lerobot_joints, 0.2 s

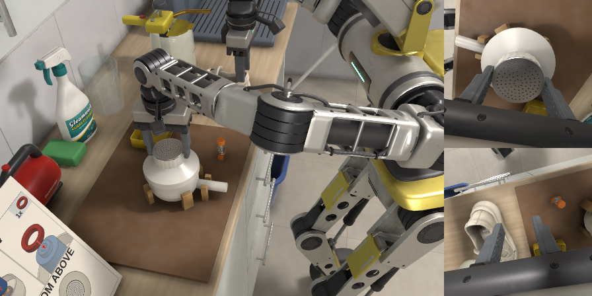R joints 116 48 -89 122 -65 97 -82, 330 -156 200, 0 0 -100, 38 93 0, 42. L joints 109 6 -107 62 -67 86 125, 524 19 135, 0 0 -100, 96 -29 0, 69. Torso joints 394. Base. Camera 473 767 808, -6 -73 -68, -99 13 -5
{"right_j1.pos": 116.1, "right_j2.pos": 47.6, "right_j3.pos": -89.3, "right_j4.pos": 122.0, "right_j5.pos": -64.5, "right_j6.pos": 97.3, "right_j7.pos": -81.6, "right_grip.pos": 39, "left_j1.pos": 108.6, "left_j2.pos": 6.2, "left_j3.pos": -107.3, "left_j4.pos": 62.3, "left_j5.pos": -66.6, "left_j6.pos": 86.0, "left_j7.pos": 125.3, "left_grip.pos": 63, "t1.pos": 394.0, "forward.pos": 0.0, "left.pos": 0.0, "turn_left.pos": 0.0}

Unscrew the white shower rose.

{"right_j1.pos": 116.1, "right_j2.pos": 47.6, "right_j3.pos": -89.2, "right_j4.pos": 122.0, "right_j5.pos": -64.5, "right_j6.pos": 97.3, "right_j7.pos": -81.7, "right_grip.pos": 39, "left_j1.pos": 109.9, "left_j2.pos": 5.7, "left_j3.pos": -109.5, "left_j4.pos": 62.1, "left_j5.pos": -64.3, "left_j6.pos": 84.9, "left_j7.pos": 151.7, "left_grip.pos": 50, "t1.pos": 394.0, "forward.pos": 0.0, "left.pos": 0.0, "turn_left.pos": 0.0}
